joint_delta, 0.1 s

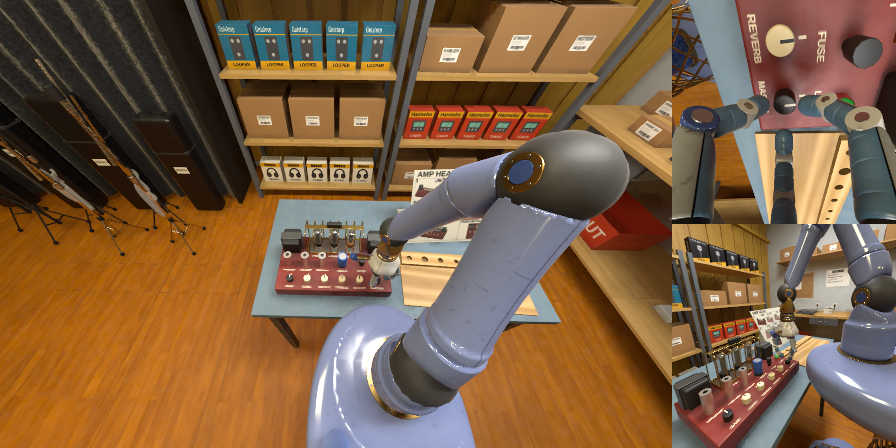R joints 39 23 44 144 -40 24 75, 333 11 104, 0 1 -100, 82 -58 0, 31, tips 0 -24 147, 20 12 146, -21 12 147. Torso joints 597. Base. Head 0 52. Camera 14 151 794, 61 0 -79, 0 -100 0

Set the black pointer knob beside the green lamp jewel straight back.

R435529434499441475557499t500501500i500500500m500500500
